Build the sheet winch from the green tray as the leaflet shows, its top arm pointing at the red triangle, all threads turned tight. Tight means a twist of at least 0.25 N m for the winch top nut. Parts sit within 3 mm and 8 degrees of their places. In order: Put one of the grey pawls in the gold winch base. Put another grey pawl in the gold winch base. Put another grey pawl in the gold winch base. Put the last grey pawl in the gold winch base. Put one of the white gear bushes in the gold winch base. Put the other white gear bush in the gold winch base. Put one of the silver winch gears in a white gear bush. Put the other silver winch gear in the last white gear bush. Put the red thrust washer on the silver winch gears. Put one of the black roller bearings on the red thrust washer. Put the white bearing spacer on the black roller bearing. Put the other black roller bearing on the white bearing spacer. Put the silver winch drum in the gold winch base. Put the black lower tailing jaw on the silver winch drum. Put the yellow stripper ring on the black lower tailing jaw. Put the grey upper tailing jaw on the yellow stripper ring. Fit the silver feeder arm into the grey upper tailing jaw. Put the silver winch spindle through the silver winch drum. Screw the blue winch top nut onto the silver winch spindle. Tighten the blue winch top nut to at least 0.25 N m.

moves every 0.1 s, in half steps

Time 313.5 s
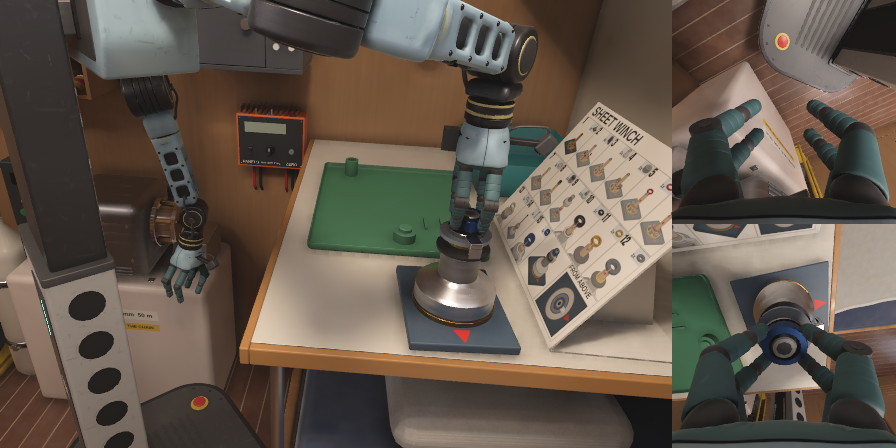C528 R553575406500600500483500402031t519478630i519524631m481523630r481479631e497503356 L411694514483598490454483413046t519531631i519469631m481469631r481531631e402566517

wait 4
R498498502
hold
hold
R498498502500512500500t499517494i501470487m501472488r501528487
R498498502500526500500t499518493i501469486m501470487r501530486
R498498502500548498500i501469486m501470487r501530486
R498498502500570498500t499518493i501469486m501470487r501530486
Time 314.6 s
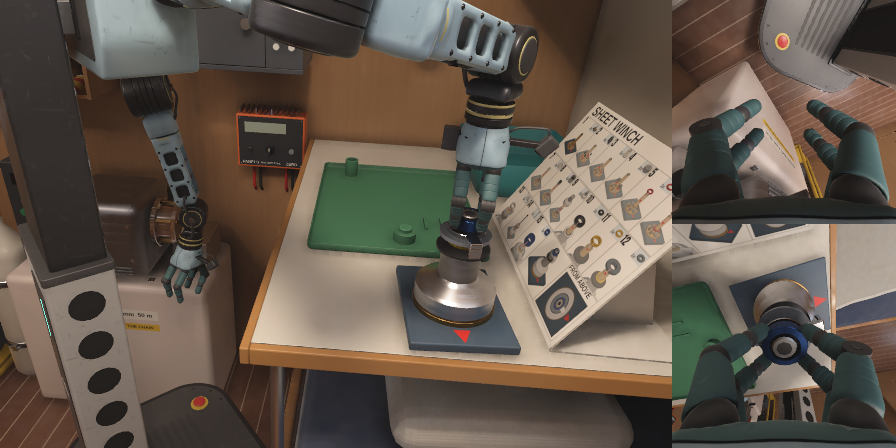C528 R553575406500600500471500404030t519478630i519524631m481523630r481479630e498503356 L411694514483598490454483413046t519531631i519469631m481469631r481531631e402566517

R496498503500600498500
R496498503502624500500e500504500
R496498503502640500500 Le501500492
R496498503502646500500
R496498503500648500500
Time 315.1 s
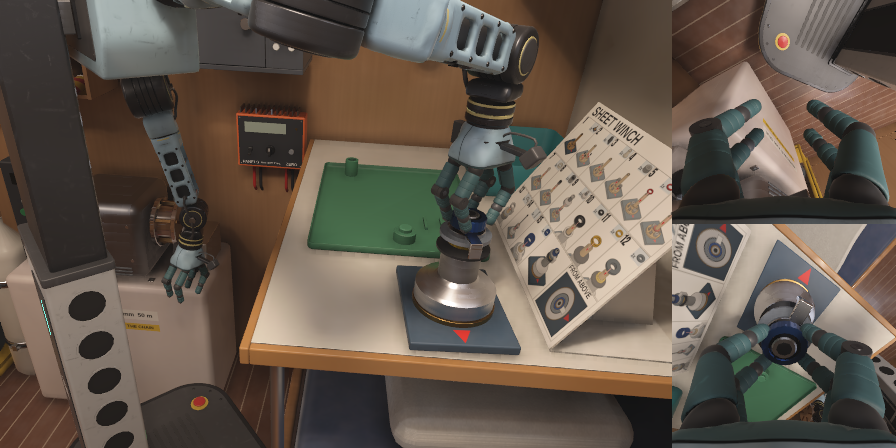C528 R553576406500600500410500455030t519478630i519524631m481522630r481479630e497503356 L411694514483598489454483413046t519531631i519469631m481469631r481531631e402566516

R496498503500650500500e500504500
R496498503500650500500
R494498503500650500500
R494498503500650500500
R494498503500650500500
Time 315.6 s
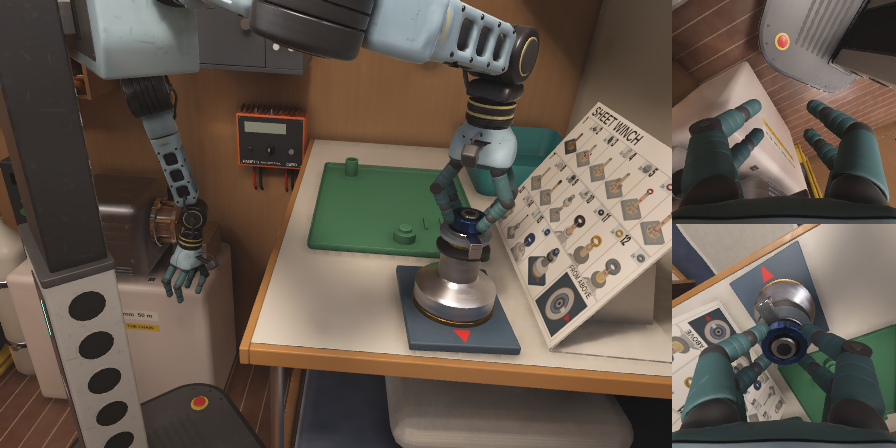C528 R553576406500600500416500554030t519478630i519524630m481522630r481479630e497503356 L411694514483598490454483413046t519531631i519469631m481469631r481531631e402566516

R495498505500650500500e500504500
R495498505500650500500
R495498505500650500500
R495498505502646500500i501470486m501471487r501530485
R495498505502624500500
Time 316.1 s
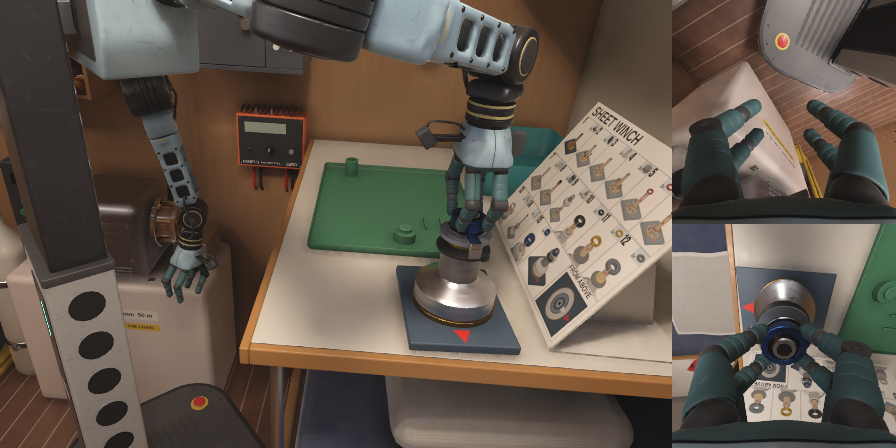C528 R553576406501600500503500600030t519477630i519523630m481522630r481479631e497503356 L411694514483598490454483413046t519531631i519469631m481469631r481531631e402566516

R495498505502594500500i501470486m501472487r501531485
R495498505500558500500i501470486m501472487r501531485
Ri501470486m501472487r501531485
Ri501470486m501471487r501531485
Ri501470486m501471487r501531485
